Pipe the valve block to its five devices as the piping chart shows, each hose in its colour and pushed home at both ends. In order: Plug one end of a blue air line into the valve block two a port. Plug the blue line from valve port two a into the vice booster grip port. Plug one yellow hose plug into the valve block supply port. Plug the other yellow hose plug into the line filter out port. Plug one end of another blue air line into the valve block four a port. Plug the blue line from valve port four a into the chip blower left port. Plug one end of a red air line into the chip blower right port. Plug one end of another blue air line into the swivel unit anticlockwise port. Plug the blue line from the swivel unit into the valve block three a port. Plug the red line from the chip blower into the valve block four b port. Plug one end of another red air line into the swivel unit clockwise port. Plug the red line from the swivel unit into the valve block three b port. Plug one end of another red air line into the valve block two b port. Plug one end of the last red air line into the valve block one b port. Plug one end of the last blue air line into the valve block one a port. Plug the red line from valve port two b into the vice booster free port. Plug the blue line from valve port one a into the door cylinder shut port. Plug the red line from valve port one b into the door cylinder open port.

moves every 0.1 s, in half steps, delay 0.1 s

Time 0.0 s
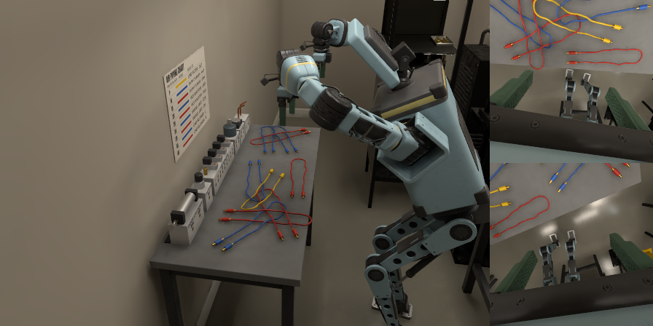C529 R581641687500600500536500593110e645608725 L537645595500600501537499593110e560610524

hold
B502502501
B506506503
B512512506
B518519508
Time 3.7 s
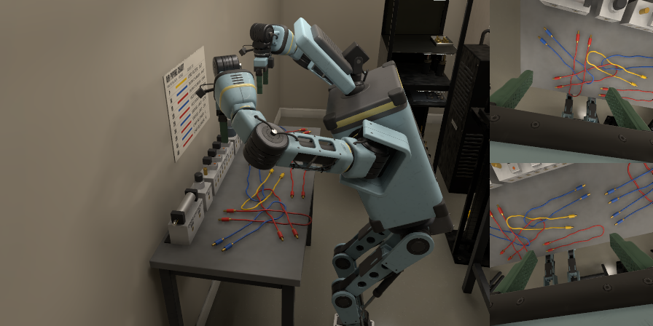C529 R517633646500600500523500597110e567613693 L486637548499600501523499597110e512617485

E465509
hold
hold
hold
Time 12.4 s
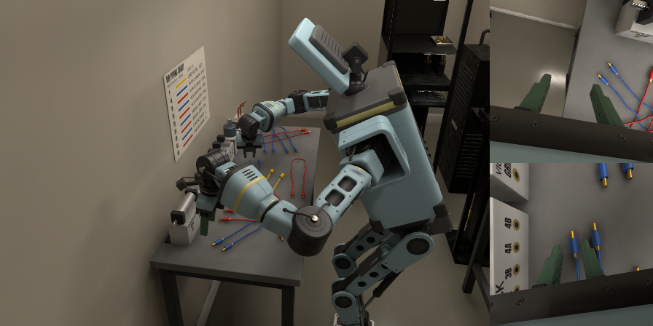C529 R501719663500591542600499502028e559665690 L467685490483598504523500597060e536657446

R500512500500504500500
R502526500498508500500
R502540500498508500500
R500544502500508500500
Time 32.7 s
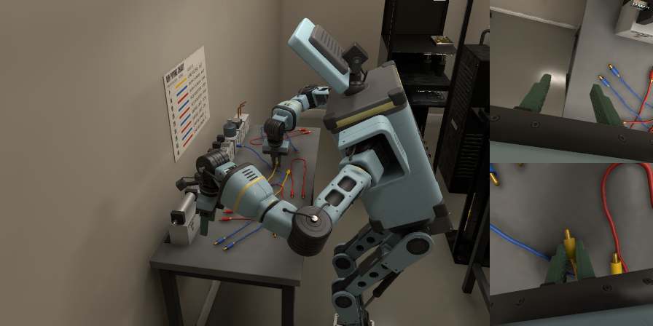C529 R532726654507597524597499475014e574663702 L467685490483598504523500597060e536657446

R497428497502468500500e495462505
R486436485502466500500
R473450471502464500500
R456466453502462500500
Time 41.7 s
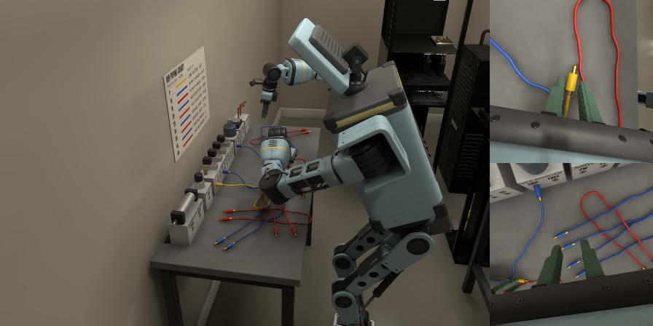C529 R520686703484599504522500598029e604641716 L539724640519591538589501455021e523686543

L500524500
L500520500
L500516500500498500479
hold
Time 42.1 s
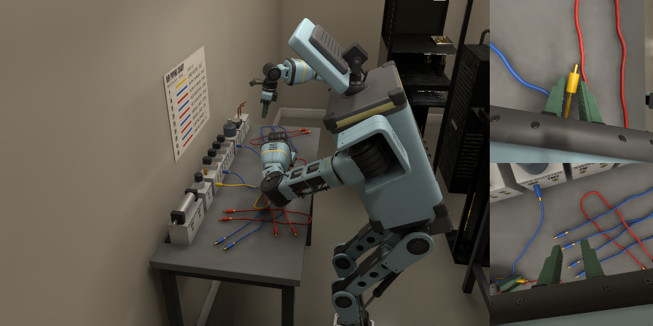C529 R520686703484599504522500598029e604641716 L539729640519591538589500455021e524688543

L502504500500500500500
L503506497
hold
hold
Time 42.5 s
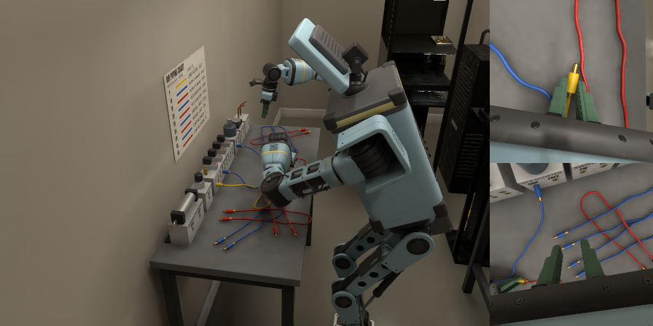C529 R520686703484599504522500598029e604641716 L539729640519591538589501455013e524688542

hold
L502496500500496500500
L502484500500490500500
L500462500500482500500
R500500500 L498442499500472500500
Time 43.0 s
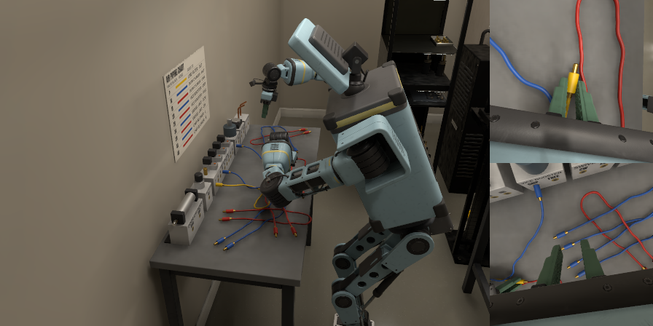C529 R520686703484599504522500598029e604641716 L540726639517591539591501460013e524688542

L495430497500466500500
L490428492500462500500
L477438479500460500500
L458454463498458500500
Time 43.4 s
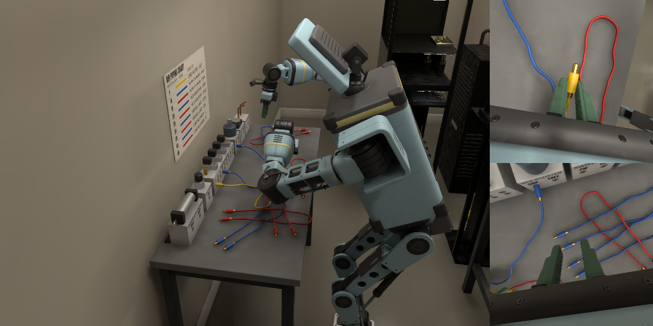C529 R520686703484599504522500598029e604641716 L538712638506590542599501485013e522685542

R500500500 L440474446498460499500e477492454
L427486433500460498500
L421494424500460500500
L418496423500458500500
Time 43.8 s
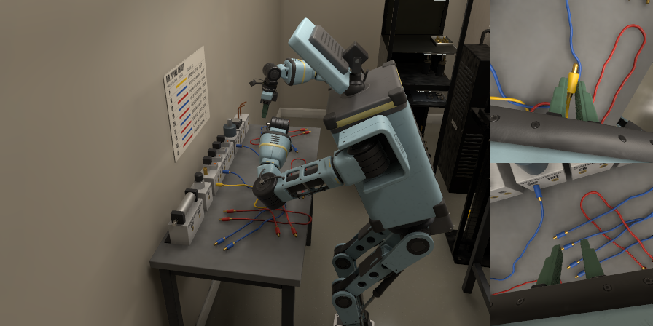C529 R520687703484599504522500598029e604641716 L524706626494590542599500515013e517684533

L417496425498458500500
L417494425498460500500
L417494425500460500500
L418496423500460500500
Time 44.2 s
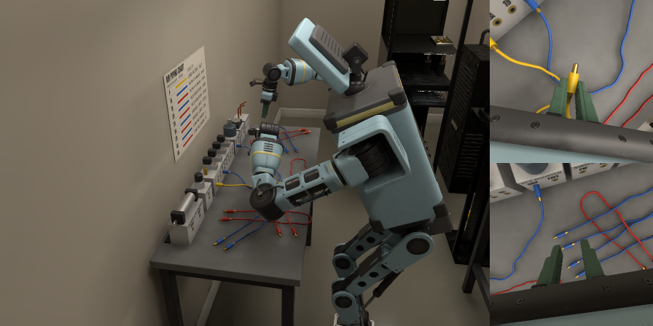C529 R520687703484599504522500598029e604641716 L506705609481591538589500545013e515684519

L418496423498458500500
L419496425498458500500
L419498427498460500500e495488452
L422502432500460500500
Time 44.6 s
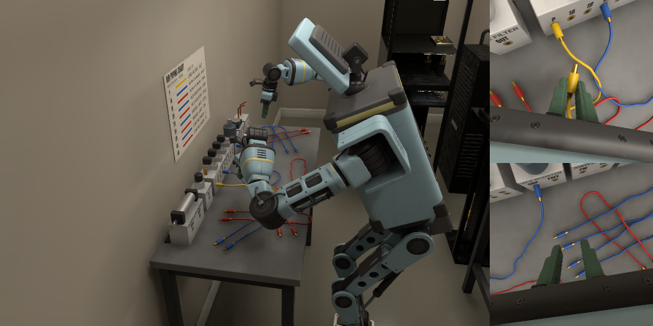C529 R520687703484599504522500598029e604641716 L489704592471591530571500570013e514684507

L434510446500460502500
L447524459500460502500
L462540478498460500500
L471550492498462500500
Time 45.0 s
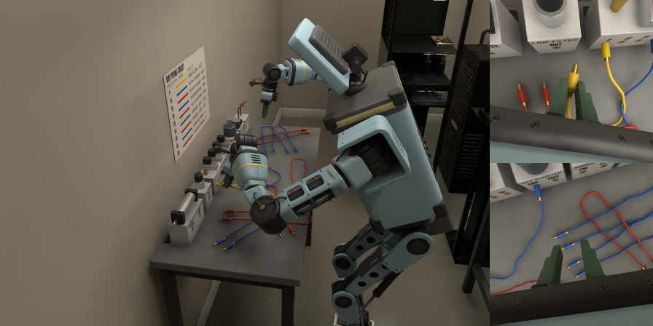C529 R520686703484599504522500598029e604641716 L475708581463590520547500588013e514684500

L482552500500466500500
L486546503500472502500
L490534502500480502500
L494520501500486500500
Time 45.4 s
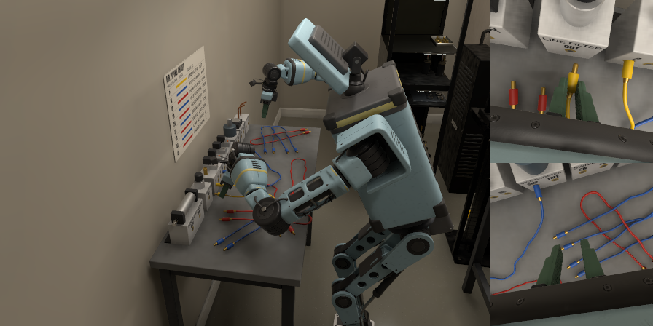C529 R520686703484599504522500598029e604641716 L471718581459591511525500597013e517688504

L498510500
hold
hold
hold
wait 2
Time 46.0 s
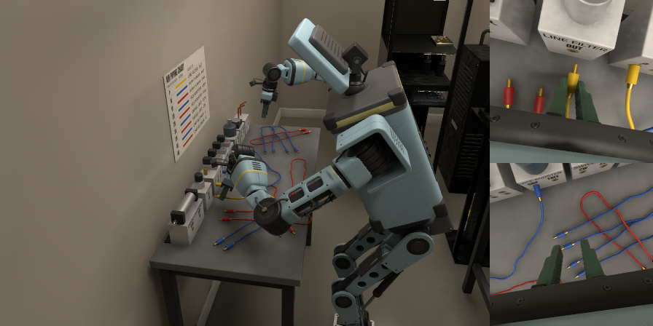C529 R520686703484599504522500598029e604641716 L471720581459591509521500598013e517690506

hold
hold
hold
hold
hold
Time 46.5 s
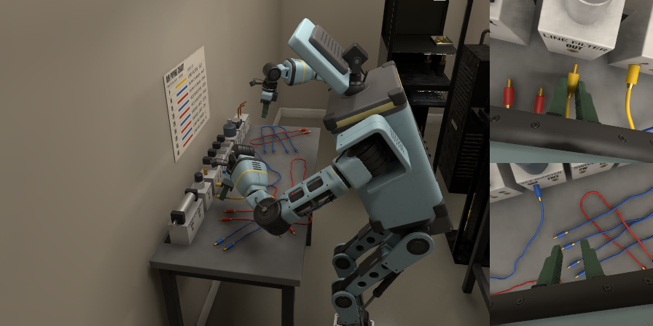C529 R520686703484599504522500598029e604641716 L471720581459591509521500598013e517690506

hold
hold
L493500496
L486500491
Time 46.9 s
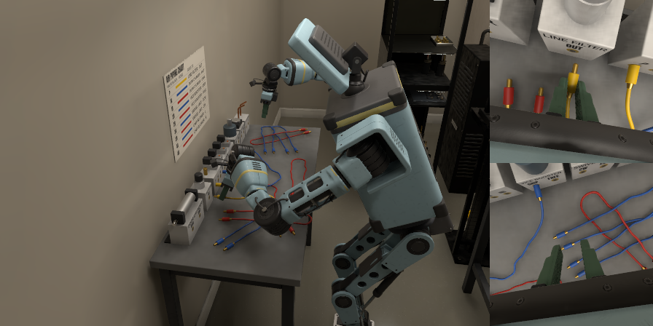C529 R520686703484599504522500598029e604641716 L471720581459591509521500598013e517690506

L484500492
L486500495
L487498499
L488498501
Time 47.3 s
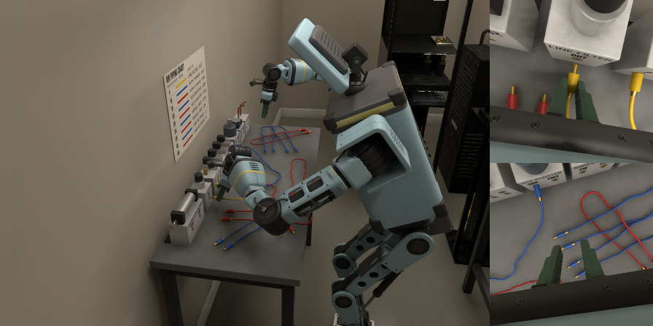C529 R520686703484599504522500598029e604641716 L468720580459591509521500598013e517689505

L486500503500500502500
L484500504
L479500505501500504500
L471498507
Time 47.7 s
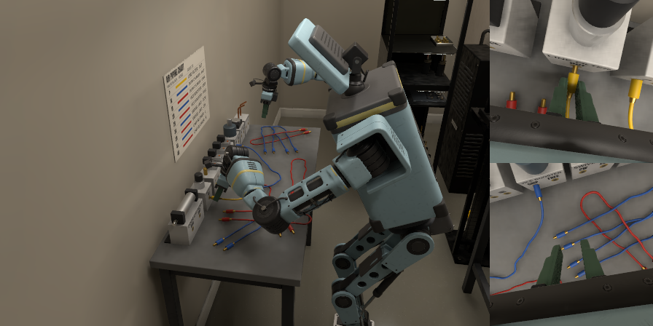C529 R520686703484599504522500598029e604641716 L465720580459591509521500598013e517688506

L471498507501500506500e493488506
L467498508
hold
L475498506
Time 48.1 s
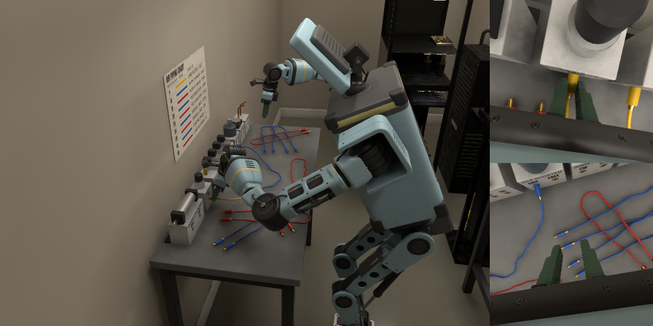C529 R520686702483599504522500598029e604641716 L463720581459591508521500598013e516687508

hold
hold
L486498503503500505500
L494498501503500503500
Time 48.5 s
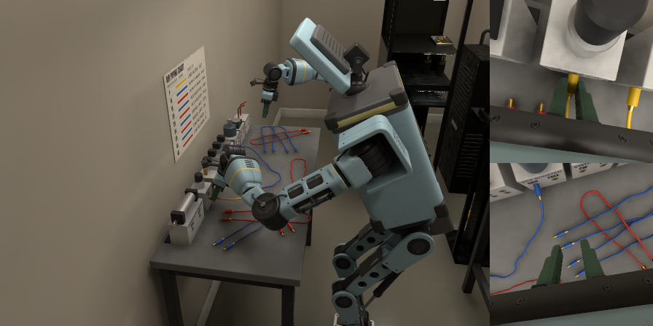C529 R520686703484599504522500598029e604641716 L463720581459591508521501598013e515686508

L500498500502500501500
L502498500
L502498501500500500500
hold
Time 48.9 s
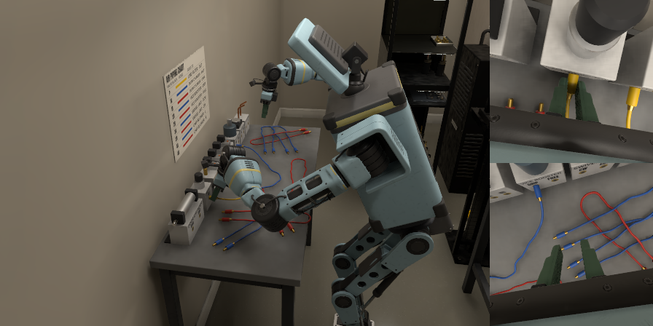C529 R520687703484599504522500598029e604641716 L462720581459591509521500598013e516687507

hold
R500500500500492502500 L504498499500502500515
R500500500501482504500
R502502500501468504500 L502500500500500500500
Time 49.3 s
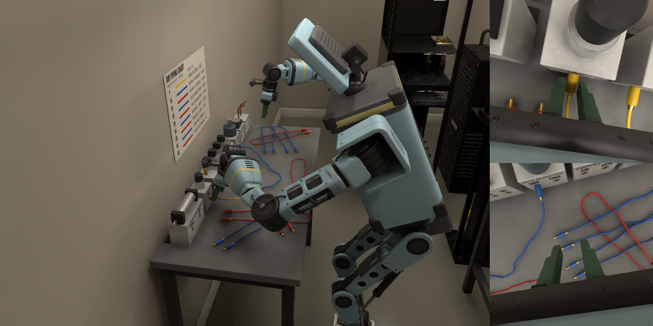C529 R520687703483598503518500598029e605641716 L463720581459591509521500598026e516687507

R500506498499454506500 L500500500
R499518494500442508500 L504492499
R500528492498436511500 L512480497500500498500
R501540485498432511500 L520464487499500494500
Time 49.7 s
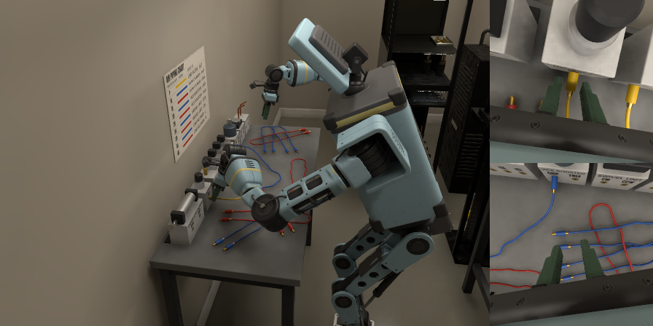C529 R520689702478597496481500598029e608642716 L464719581459591509521500598028e516687507

R500550484496430509500 L524452472498500492500
R500556482494430508500 L523448447498500492500
R498558482494432508500 L519452424498500490500
R500558482494432508500e483510498 L511458399498500490500e504480419
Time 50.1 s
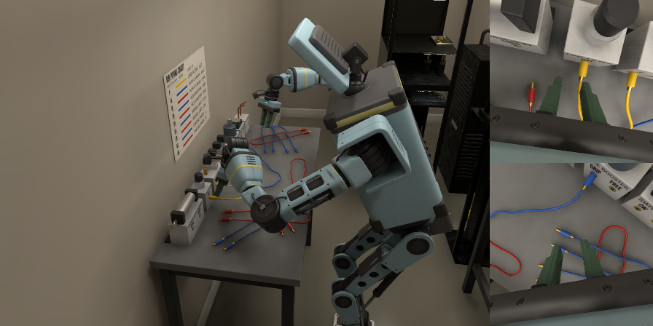C529 R520700698478595480436501576029e609645716 L469709573464593508521500598028e515684502

R500556482494430508500 L505464382498500490500e510474401
R501552485491430506500 L503468372498500490500e515458390
R502552489491432504500 L503470372498500490500e524456392
R501546494492438502500 L501468372498498490500e532460400
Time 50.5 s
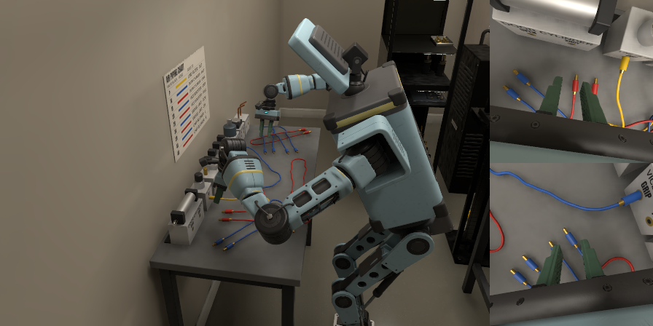C529 R520712695487593464406501535029e604648716 L470701548470595507521500598028e517679482

R501538496494446501500 L503470374498500490500
R500524498494462501500 L503468374498500492500
R502514500496478501500 L503468374498500492500
R502506500498490500500 L503468372498500490500
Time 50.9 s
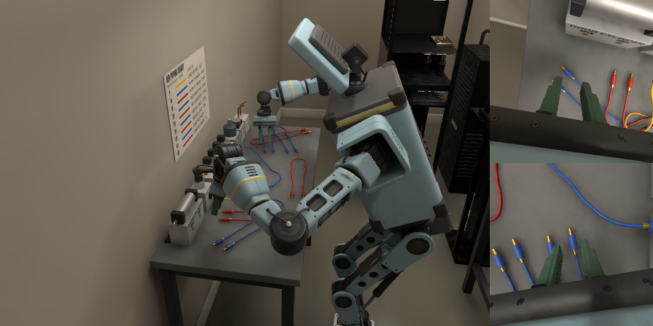C529 R520719694500590457400500501029e596652714 L470694521475597506521499598028e525671462

R500502500500496500500 L502470376498500490500
L501472389496498493500
L500474405497498495500
R500500500 L502482432499500496500
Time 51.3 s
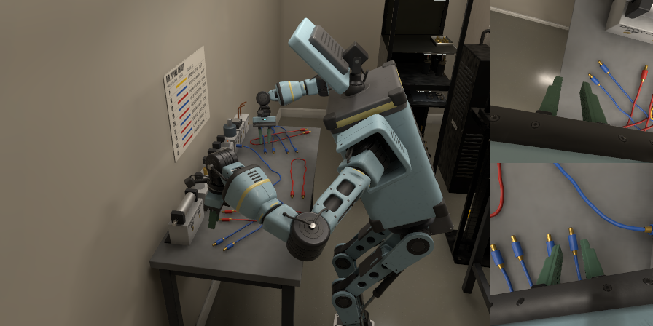C529 R520719694501590457400500498029e595653713 L471687496481598504521500598028e535663448

L502490456
L500496482500500498500
hold
L500500500
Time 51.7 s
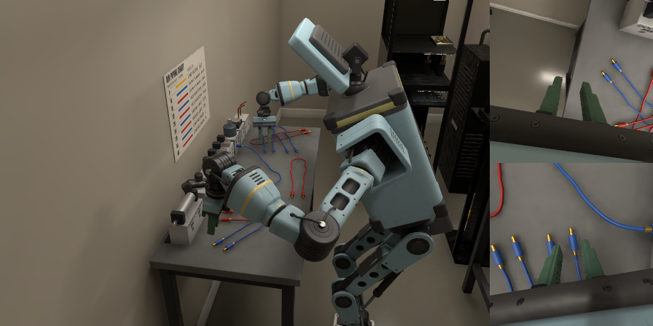C529 R520719694501590457400500498029e595653713 L471685487482598504521500598028e539659444

hold
R500502500 L500500500
R499510496502502500500
R499522494504504499500
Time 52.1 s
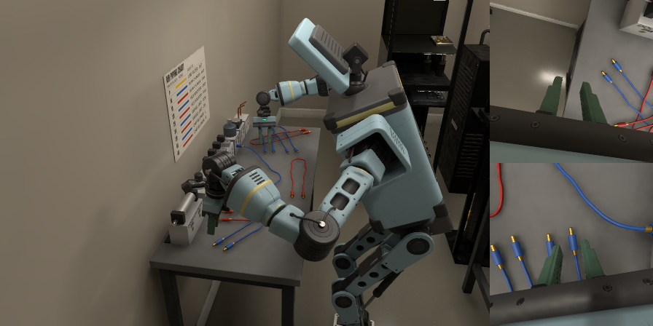C529 R520720694501590457400500498029e595653713 L471685487483598504521500598028e539659444

R500536492504504499500
R501546494504504499500
R499538496
R500524498502502500472
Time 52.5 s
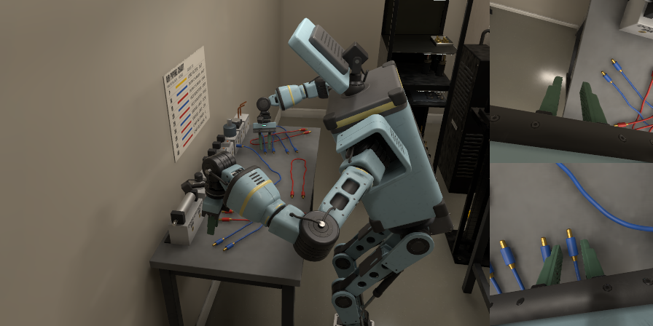C529 R520728693501592460400501501029e594655713 L471685487483598504521500598028e539659444

R500510500
R500504500
hold
R502502500
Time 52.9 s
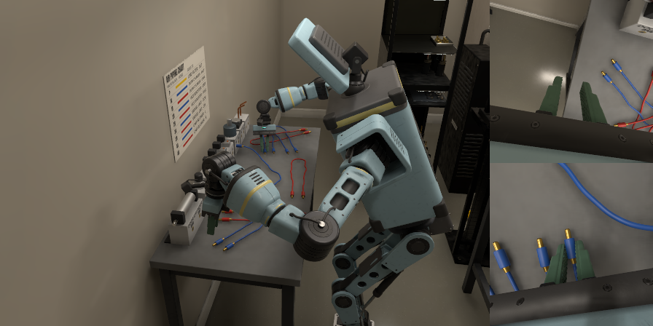C529 R519729692500592460400501502014e593656712 L471685487482598504521500598028e539659444

R502494500500504500500
R502484500500512500500
R500464500500522500500
R498450499498532500500
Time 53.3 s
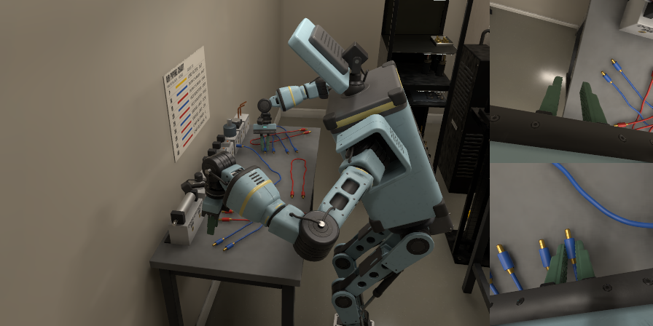C529 R520727692498592461400501508014e595656713 L471685488483598504521500598028e539659444

R492442492499542502500
R486444483499552502500
R474456467498558500500e514478505
R460470452498562500500
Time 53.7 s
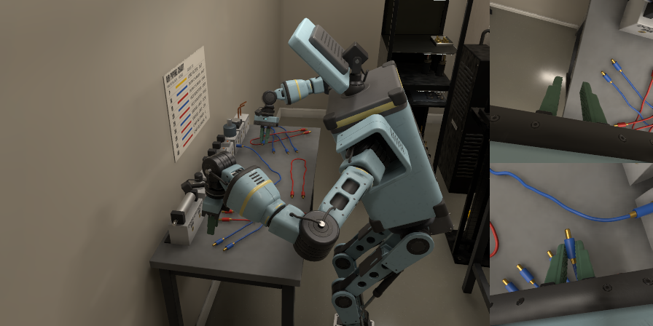C529 R518716690484592463409500540014e602652715 L471685488482598504521500598028e539659444

R451482442498564500500
R448490436498564500500
R448492434499564502500
R448492436499564502500
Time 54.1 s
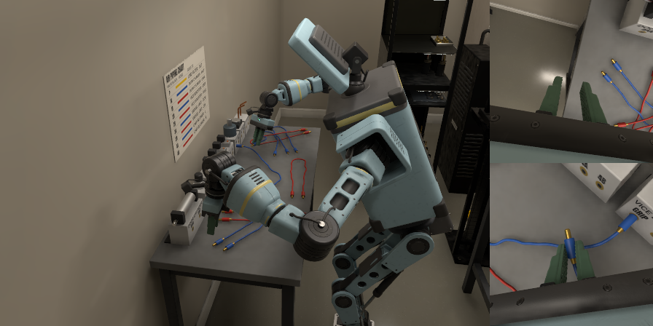C529 R507712677469591474437500577014e598650714 L471685488483598504521500598028e539659444

R449494440498564500500
R450500444498564500500
R457514457500564500500e434508472
R463526472500560502500e440510471
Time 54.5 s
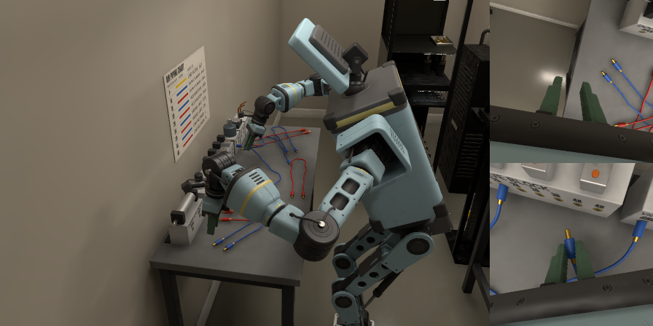C529 R496712665460591491479500598014e586651710 L471685488483598504521500598028e539659444

R471534488500552502500
R479538499498542500500
R486532503498532500500
R493522504500522500500
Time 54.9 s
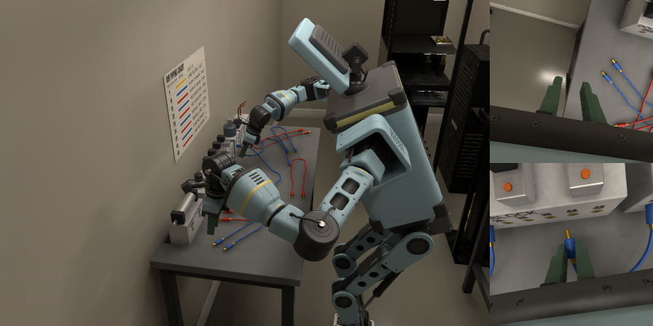C529 R490719663459591506514500599014e575655705 L471685488483598504521500598028e539659444

R496510501
R498504500500504500500
hold
hold
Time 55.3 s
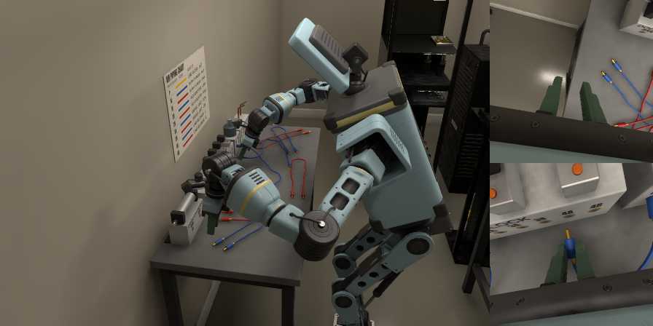C529 R490721663459591509521500598014e573657703 L471685488483598504521500598028e539659444

hold
hold
hold
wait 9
R495500505
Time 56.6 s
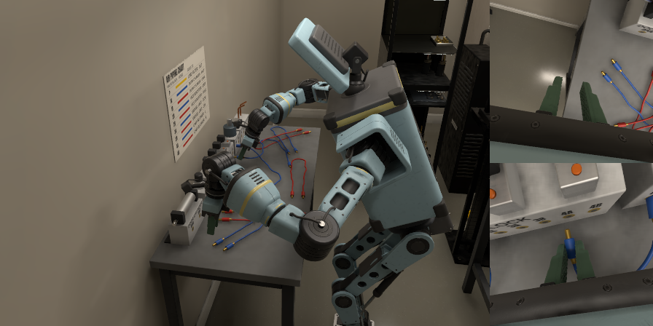C529 R490721663459591509521500598014e573657703 L471685488483598504521500598028e539659444

R490500511
R490500509
R491502506
R491500504
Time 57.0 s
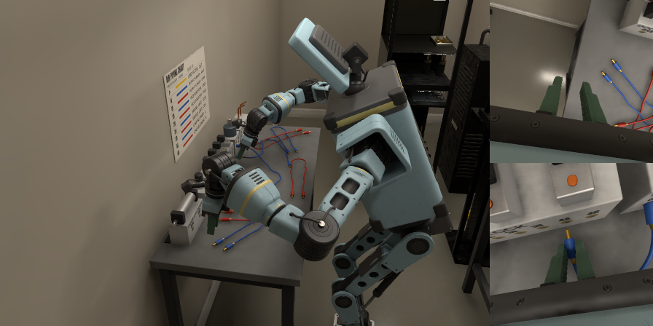C529 R488721665459591509521500598014e573657703 L471685488483598504521500598028e539659444

R488500503
R486500503
R484500504
R479500505500502502500
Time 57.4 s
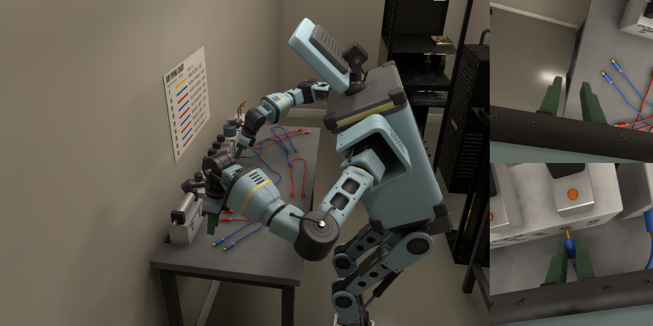C529 R485721666459591509521500598014e572657702 L471685488483598504521500598028e539659444

R473498506501502506500
R469498507
R467498508501500506500
hold
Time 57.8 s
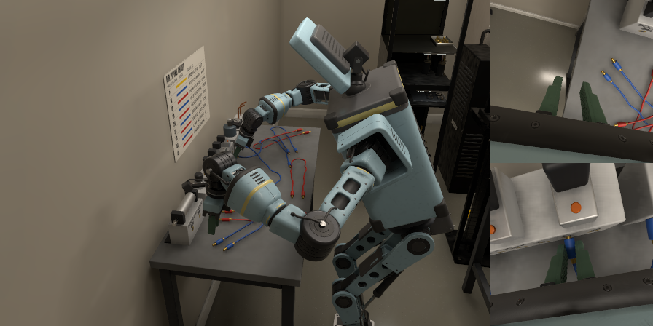C529 R482722666459591509522500598014e570657701 L472685487482598504521500598028e539659444

R477498506502500508500
hold
hold
R486498503501500504500e498492500
R494498501500500502500
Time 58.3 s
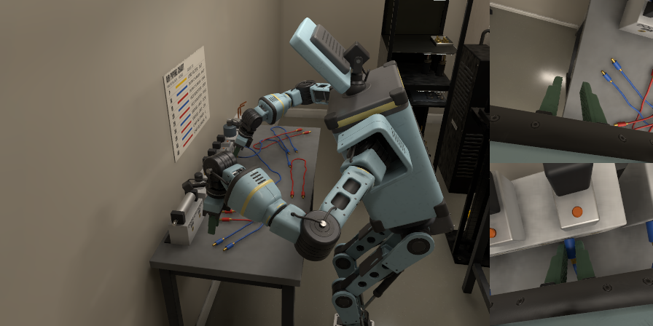C529 R482722666459591509522500598014e569658700 L472685487482598504521500598028e539659444

R500498500
R502498500500500500500
hold
hold
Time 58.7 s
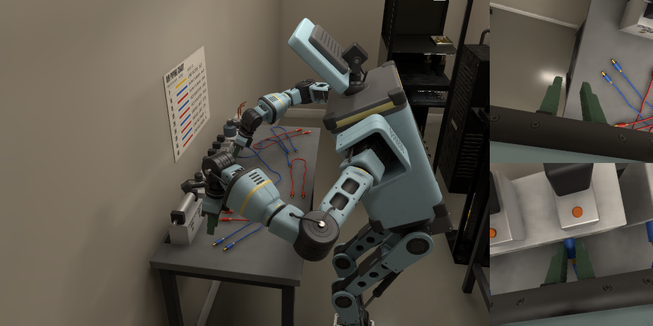C529 R482722666459591509522499598014e569657701 L471685487483598504521500598028e539659444

R502498500500500500515
hold
hold
hold
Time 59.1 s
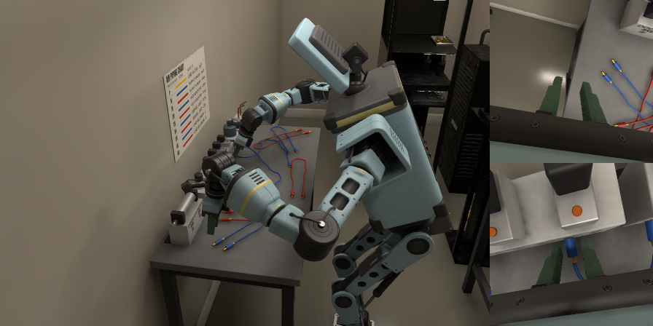C529 R483721666459591509522500598029e569656701 L471685487482598504521500598028e539659444

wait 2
R500498500
R502492500500492500500
R506480499500482502500
R518466496500466502500
R532458495500452500500
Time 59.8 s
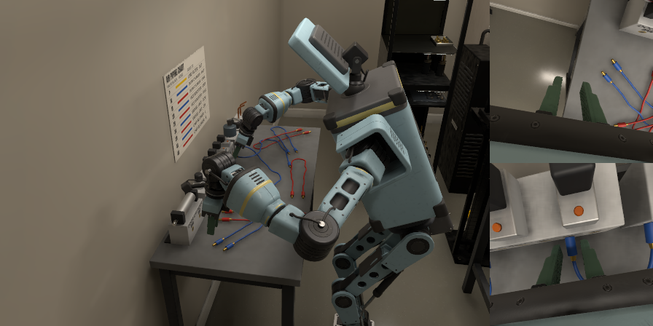C529 R483719666458591507516500599029e571656702 L471685488483598504521500598028e539659444

R554462493500440498500
R578470490500434500500
R600484489498432500500e587482539
R616498487500432498500e595486535
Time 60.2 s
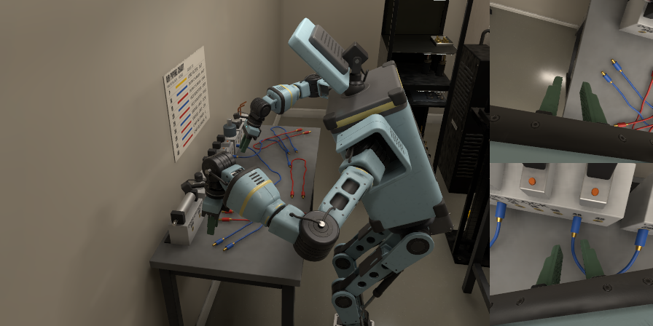C529 R494711664459591490474499597029e583652709 L471685488483598504521500598028e539659444

R624504487500434498500e597492528
R626508485500434498500e591488522
R626508485500434498500
R620508486500434498500
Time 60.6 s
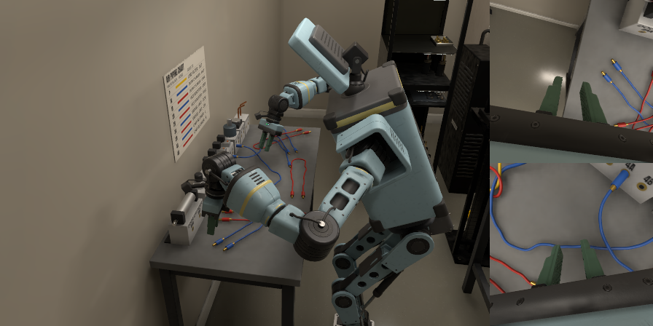C529 R520711662469591471431500572029e603649715 L471685488483598504521500598028e539659444

R604516490500432498500
R582524491500432498500
R554528493500436498500
R528528497500444498500
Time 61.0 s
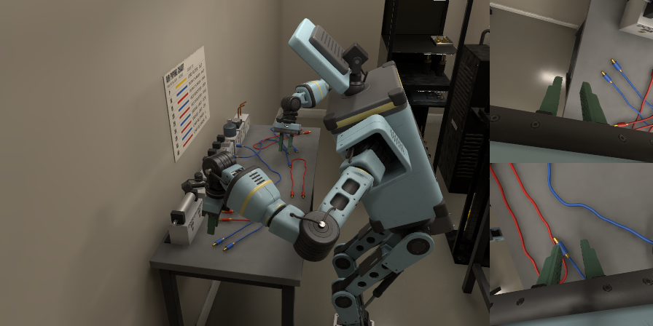C529 R542714659487591460405500531029e616648716 L471685488482598504521500598028e539659444

R512524499500458498500
R504516501500474500500
R500508500500488500500
hold
